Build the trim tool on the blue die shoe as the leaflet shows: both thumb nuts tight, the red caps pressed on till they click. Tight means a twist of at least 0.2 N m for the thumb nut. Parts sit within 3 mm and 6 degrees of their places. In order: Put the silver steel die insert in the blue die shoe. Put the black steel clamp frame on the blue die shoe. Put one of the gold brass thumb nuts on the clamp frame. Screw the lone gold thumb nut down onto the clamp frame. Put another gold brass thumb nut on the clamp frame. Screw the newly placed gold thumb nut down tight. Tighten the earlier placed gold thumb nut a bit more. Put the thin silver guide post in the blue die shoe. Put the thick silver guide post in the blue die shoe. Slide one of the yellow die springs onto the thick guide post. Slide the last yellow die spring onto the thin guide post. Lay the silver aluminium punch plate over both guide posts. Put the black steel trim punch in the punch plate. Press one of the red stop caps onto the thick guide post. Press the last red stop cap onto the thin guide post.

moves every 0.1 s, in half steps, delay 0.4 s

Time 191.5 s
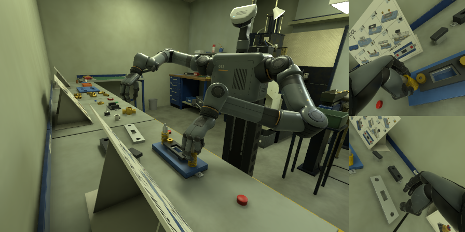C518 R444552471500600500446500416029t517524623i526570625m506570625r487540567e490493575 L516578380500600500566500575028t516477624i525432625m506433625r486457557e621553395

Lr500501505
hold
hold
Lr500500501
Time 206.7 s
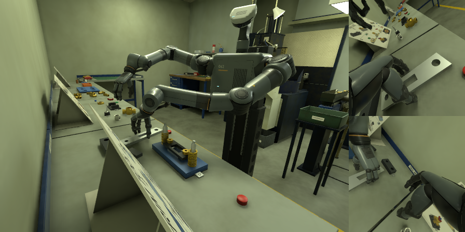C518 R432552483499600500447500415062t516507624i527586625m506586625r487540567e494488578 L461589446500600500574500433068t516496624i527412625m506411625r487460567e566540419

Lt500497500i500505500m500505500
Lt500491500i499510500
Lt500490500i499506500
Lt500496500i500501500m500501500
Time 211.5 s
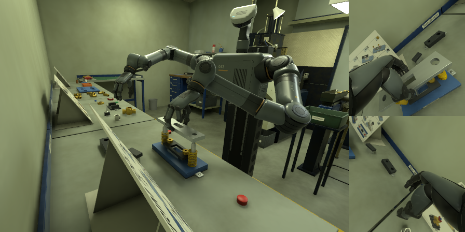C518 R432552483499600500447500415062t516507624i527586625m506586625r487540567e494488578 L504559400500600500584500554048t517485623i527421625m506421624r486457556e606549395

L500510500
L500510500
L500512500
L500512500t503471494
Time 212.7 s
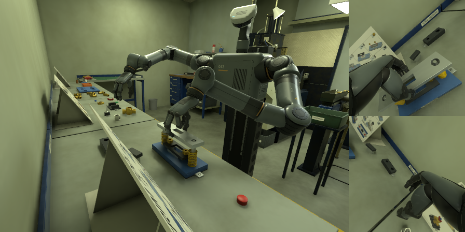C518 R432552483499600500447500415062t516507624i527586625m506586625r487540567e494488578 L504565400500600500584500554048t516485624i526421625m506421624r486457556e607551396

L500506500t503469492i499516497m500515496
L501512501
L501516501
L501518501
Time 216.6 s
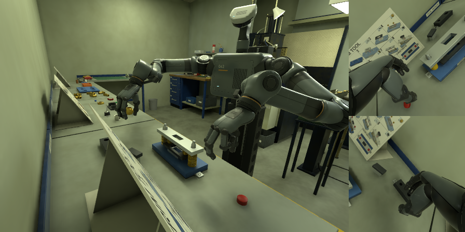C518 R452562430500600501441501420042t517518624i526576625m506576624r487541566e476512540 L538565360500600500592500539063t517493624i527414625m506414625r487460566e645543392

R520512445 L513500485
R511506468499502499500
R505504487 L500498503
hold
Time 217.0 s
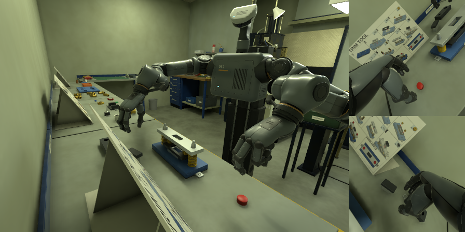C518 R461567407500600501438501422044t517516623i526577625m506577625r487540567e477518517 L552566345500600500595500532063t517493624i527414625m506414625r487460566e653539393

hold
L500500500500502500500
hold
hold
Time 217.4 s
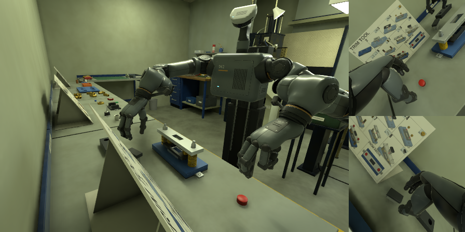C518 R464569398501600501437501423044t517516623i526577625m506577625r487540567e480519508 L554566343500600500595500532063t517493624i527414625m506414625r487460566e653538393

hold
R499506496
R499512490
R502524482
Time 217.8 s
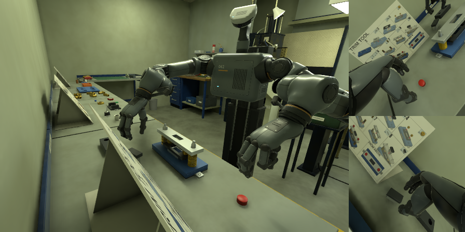C518 R464569398500600500437501423044t517516623i526577625m506577625r487540567e480519508 L554566343500600500595500531063t517493624i527414625m506414625r487460566e653538393

R501534477
R499542479499500501500
R501544483
R500540492
R500530497t500503500i500498500m500498500
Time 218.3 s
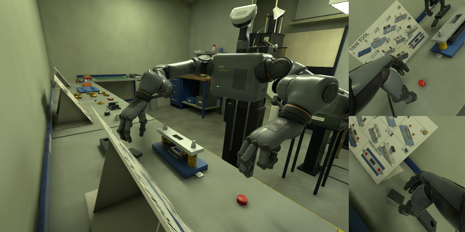C518 R464572396500600500437501423044t517516623i526577625m506577625r487540567e481520506 L554566343500600500595500531063t517493624i527414625m506414625r487460566e653538393

R499520499t500505500r500500499
R501514499t500502500m500498500
Rt500505500i500498500m500497500
Rt500499500i500499500m500499500
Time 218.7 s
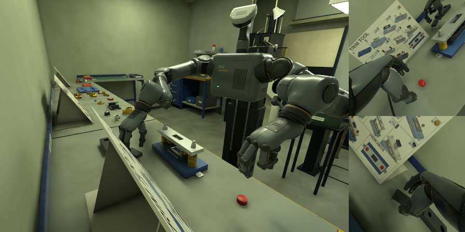C518 R464581392500600500437500423044t517516623i526577625m506577625r487540567e484525502 L554566343500600500595500531063t517493624i527414625m506414625r487460566e653538393

Rr500500501
Rt500504500i500495500m500495500
Rt500506500i499490500
Rt500505500i500495500m500495500
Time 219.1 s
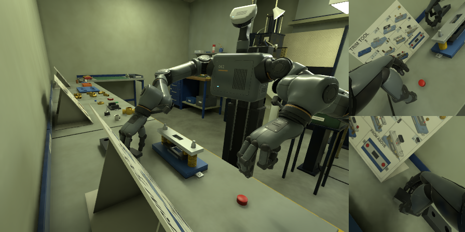C518 R464584392500600500437500423038t517520624i526575625m506574625r487540566e485526502 L554566343500600500595500531063t517493624i527414625m506414625r487460566e653538393

Rt500504500i500501500m500500499
Rt500503499i500498499m500499499r500500499
Rt501509498i499493499m500495499r500500497
Rt501514496i499489498m500491498
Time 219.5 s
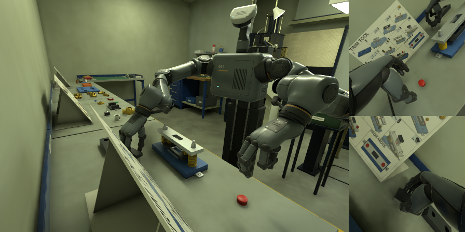C518 R464584392500600500437500423029t517524624i525569625m506570625r487540567e484526502 L554566343500600500595500531063t517493624i527414625m506414625r487460566e653538393

Rt501516496i499489498m500491498r500500497
Rt501517495i499489497m500491497r500500497
Rr500500497
Rr500500497
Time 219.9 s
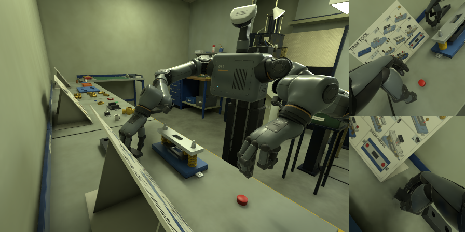C518 R464584392500600500437500423026t517526623i525569625m506569624r487540565e484526502 L554566343500600500595500531063t517493624i527414625m506414625r487460566e653538393

Rr500500497
hold
R501494501r500501497
R501486501
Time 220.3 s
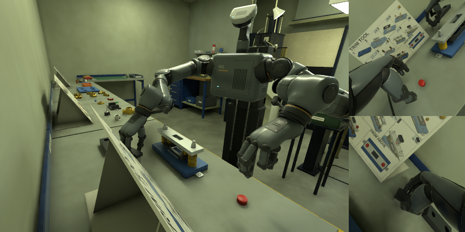C518 R464584392500600500437500423025t517526623i525567625m506568624r487540562e484526502 L554566343500600500595500531063t517493624i527414625m506414625r487460566e653538393

R510468502500502500500
R525448504500506500500r500501499e491474505
R546432509500510500500
R565424513500514500500
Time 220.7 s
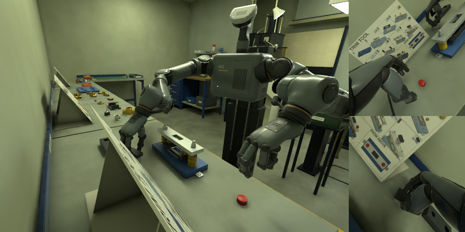C518 R464584392500600500437500423025t516526623i525567625m506568624r487541559e484526502 L554566343500600500595500531063t517493624i527414625m506414625r487460566e653538393

R582424514500518500500
R590428517500520500500
R596438517501520499500e505478482
R598456520501520499500e509484475
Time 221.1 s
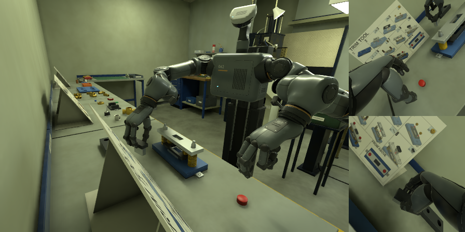C518 R469575393500600500433500425025t516526623i525567625m506568624r487542557e483522503 L554566343500600500595500531063t517493624i527414625m506414625r487460566e653538393

R590474520503516500500t503517495r500501500e512494475
R572492518503512500500
R549502511500508500500
R525506506500504500500
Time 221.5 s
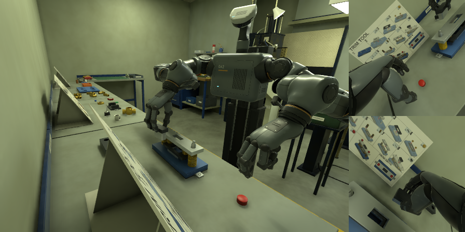C518 R490559397500600499422500437025t516526623i525567625m506568624r487542557e483518501 L554566343500600500595500531063t517493624i527414625m506414625r487460566e653538393

R510504502
hold
hold
hold
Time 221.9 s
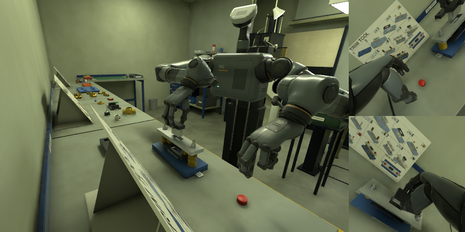C518 R504558400500600500417499444025t517526623i525567625m506568624r486543557e485519497 L554566343500600500595500531063t517493624i527414625m506414625r487460566e653538393

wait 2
R500498503
R500500503
R500502503499500499500
R500504503
R500506503
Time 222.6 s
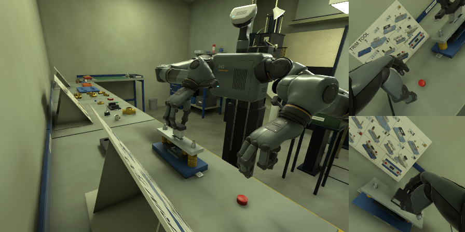C518 R504559400500600500417500444025t517526623i525567625m506568624r486543557e486519496 L554566343500600500595500531063t517493624i527414625m506414625r487460566e653538393

R499508501
R500506500
R501502501
hold
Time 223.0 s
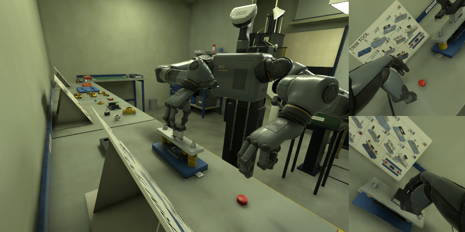C518 R504560400500600500417500444025t517526623i525567625m506568624r486543557e485520497 L554566343500600500595500531063t517493624i527414625m506414625r487460566e653538393

hold
hold
hold
R500500500
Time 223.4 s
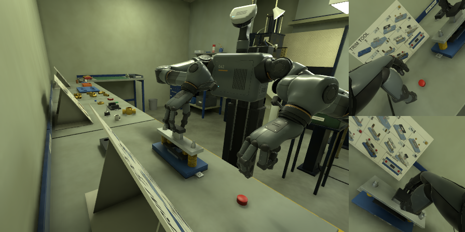C518 R504562400500600500417500444025t517526623i525567625m506568624r486543557e485521497 L554566343500600500595500531063t517493624i527414625m506414625r487460566e653538393

R500506500
R501512501
R501516501
R501518501
R501518501
R500514500
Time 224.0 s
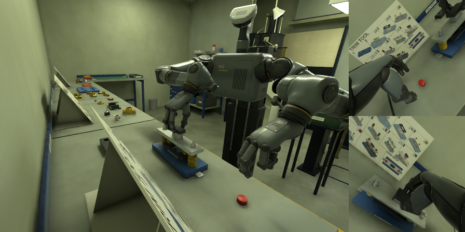C518 R504563400500600500417500444025t517526623i525567625m506568624r486543557e485521497 L554566343500600500595500531063t517493624i527414625m506414625r487460566e653538393

R500510500t501513497i499492498m500494498
Rt500504499i500497499m500498499
Rt500499500i500501500m500501500
Rt500499500i500501500m500501500
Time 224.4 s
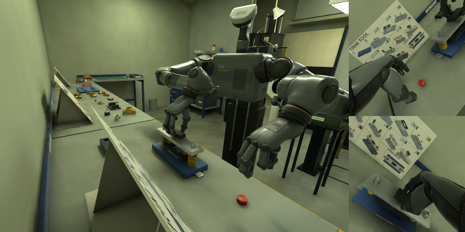C518 R504568400500600500417500444025t517526623i525567625m506568624r486543557e486523498 L554566343500600500595500531063t517493624i527414625m506414625r487460566e653538393

Rt500499500i500502500m500502500
Rt500498500i500502500m500502500
Rt500496500i500505500m500504500r500499501
Rt500496500m500504500r500499505
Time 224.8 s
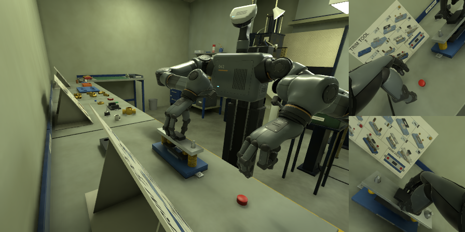C518 R504569400500600499417500444028t517524623i526569625m506569625r486543557e486524498 L554566343500600500595500531063t517493624i527414625m506414625r487460566e653538393

Rr500497507
Rr500498507
Rr500499505
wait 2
Rr500500501
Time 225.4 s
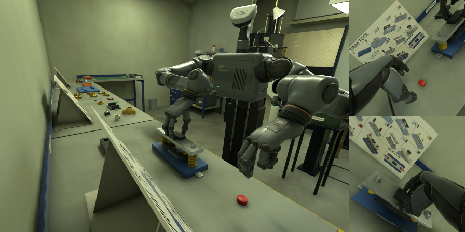C518 R504569400500600499417500444037t517520623i526574625m506574625r487541561e486524498 L554566343500600500595500531063t517493624i527414625m506414625r487460566e653538393

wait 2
R500492503
R500484508500494500500
R501476524500482500500e478482535
R501474545500468500500t500498500i500502500m500502500
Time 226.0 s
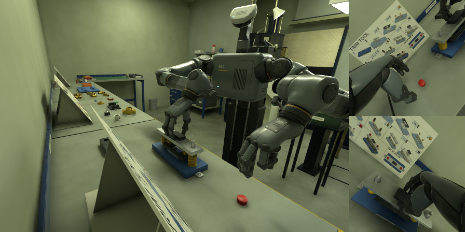C518 R504569400500600499417500444038t517520623i526574625m506574625r487540567e486524498 L554566343500600500595500531063t517493624i527414625m506414625r487460566e653538393

R499478572500452500500
R497486593500438500500
R491500607500428500500
R485512613500424500500e485464659
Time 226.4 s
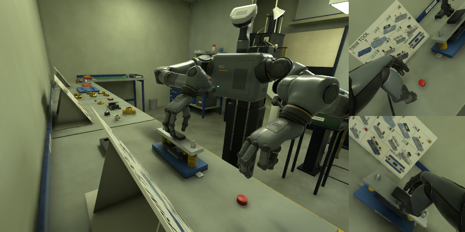C518 R504565404500600499423500436038t517520623i526574625m506574625r487540567e484522501 L554566343500600500595500531063t517493624i527414625m506414625r487460566e653538393

R474524612501424501500e502450657
R465532609501424501500e517436638
R462536599501428499500e525438608 Le500502500
R460534589501436499500
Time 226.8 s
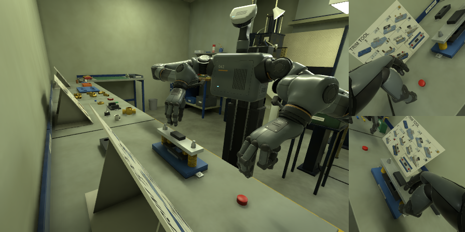C518 R503564424500600499461500408041t517518623i526576625m506576625r487540567e476519526 L554566343500600500595500531063t517493624i527414625m506414625r487460566e653538393

R461532581500442500500
R464532575500444500500
R473526564501452499500
R483516543501468499500
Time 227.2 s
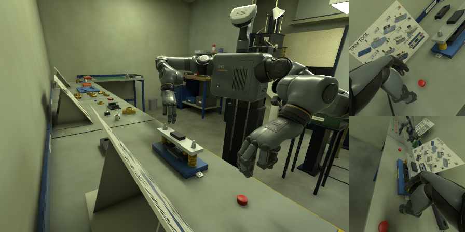C518 R496570447500600500515500401042t517518623i526576625m506576625r487540567e479507556 L554566344500600500595500531063t517493624i527414625m506414625r487460566e653538393

R489508524501482499500
hold
hold
R500500500
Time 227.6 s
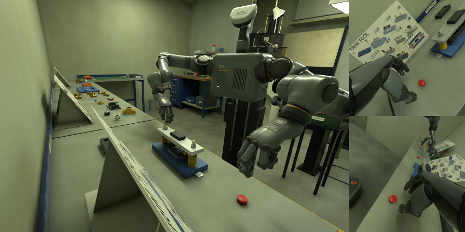C518 R490576462500600499550499414042t517518623i526576625m506576625r487540567e483500565 L554566343500600500595500531063t517493624i527414625m506414625r487460566e653538393

hold
hold
hold
R504506499
R510514496
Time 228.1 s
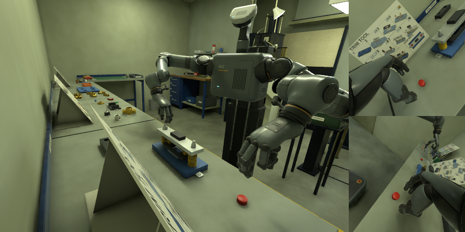C518 R489577464501600500555500416042t517518623i526576625m506576625r487540567e484500566 L554566343500600500595500531063t517493624i527414625m506414625r487460566e653538393

R517526495
R520534495
R520542495
R517544495
R509538497500500503500
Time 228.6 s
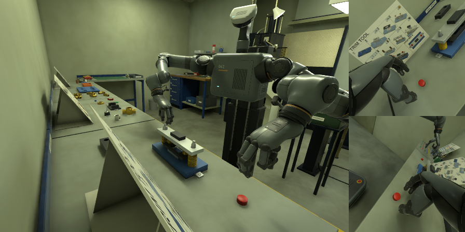C518 R491579464500600500555500416042t517518623i526576625m506576625r487540567e483501566 L554566343500600500595500531063t517493624i527414625m506414625r487460566e653538393

R503532500t500502500i500497500m500498500
R500522500t500505500
R500514500t500502500i500498500m500498500
Rt500505500i500497500m500498500r500500499
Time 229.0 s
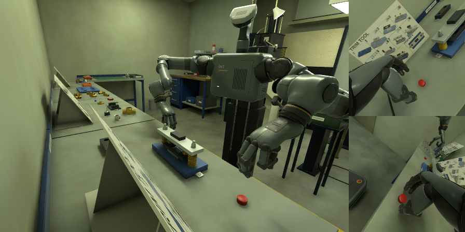C518 R494588462500600500555500416042t517518623i526576625m506576625r487540567e482506564 L554566343500600500595500531063t517493624i527414625m506414625r487460566e653538393

Rt500499500i500501500m500499500r500500501
Rt500501500i500497500m500497500r500500501
Rt500506500i499492500m500492500
Rt500508500i499491500m500492500
